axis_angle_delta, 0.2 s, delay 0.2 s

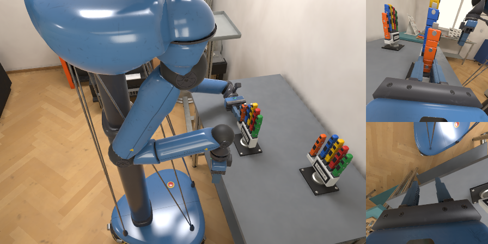R 204 -230 924, 0 0 -100, 28 96 0, 42. L 429 63 902, 0 -100 0, -100 0 -1, 22. Base. Camera -39 -733 1770, 15 68 -72, 98 -21 1

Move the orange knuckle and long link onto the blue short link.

right position: 7.7 1.0 -3.4; rotation: 0.16 0.26 -0.95 21.6
left position: 0.0 0.0 2.1; rotation: 0.44 0.29 0.85 0.1; gripper: 0.0
base: 0.0 0.0 0.0
